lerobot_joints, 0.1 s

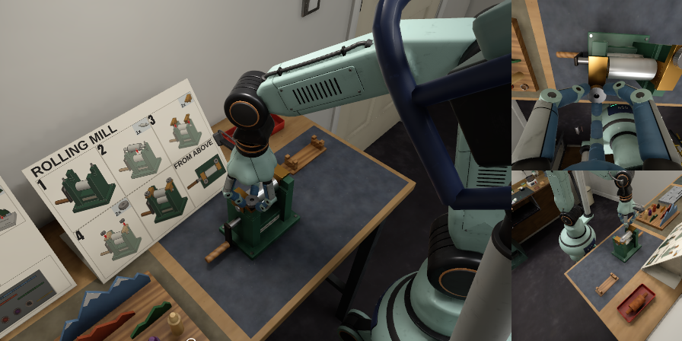R joints -16 -2 113 -3 60 144, 360 101 179, 1 0 -100, -60 -80 -1, 24, tips 0 -20 147, 17 10 146, -17 10 147. Torso joints 241. Base. Camera 47 519 820, 40 -56 -73, -81 -59 0
{"j1.pos": -16.0, "j2.pos": -1.6, "j3.pos": 112.6, "j4.pos": -2.8, "j5.pos": 59.7, "j6.pos": 144.0, "grip.pos": 17, "thumb_x.pos": 0.0, "thumb_y.pos": -19.8, "thumb_z.pos": 146.6, "index_x.pos": 17.3, "index_y.pos": 9.6, "index_z.pos": 145.9, "middle_x.pos": -17.3, "middle_y.pos": 10.0, "middle_z.pos": 146.6, "t1.pos": 241.4, "forward.pos": 0.0, "left.pos": 0.0, "turn_left.pos": 0.0}

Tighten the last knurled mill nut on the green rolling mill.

{"j1.pos": -16.1, "j2.pos": -1.7, "j3.pos": 112.6, "j4.pos": -3.0, "j5.pos": 59.8, "j6.pos": 166.3, "grip.pos": 6, "thumb_x.pos": 0.0, "thumb_y.pos": -6.6, "thumb_z.pos": 140.8, "index_x.pos": 1.7, "index_y.pos": 1.5, "index_z.pos": 137.8, "middle_x.pos": -1.0, "middle_y.pos": -0.2, "middle_z.pos": 137.6, "t1.pos": 241.4, "forward.pos": -0.2, "left.pos": -0.1, "turn_left.pos": 0.0}
